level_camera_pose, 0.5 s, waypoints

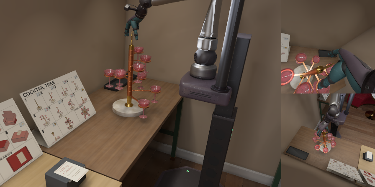R -37 283 1472, 0 100 0, -53 0 85, 96, tips 15 -12 123, 24 105 124, 7 106 125, -10 40 66, -21 39 59. Base. Camera 775, 2 41 91, 100 -6 0
R491571618500600500447500585096t500500500i500500500m500500500r500500500l500500500 B500500500

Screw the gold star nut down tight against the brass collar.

R491555616r500500499
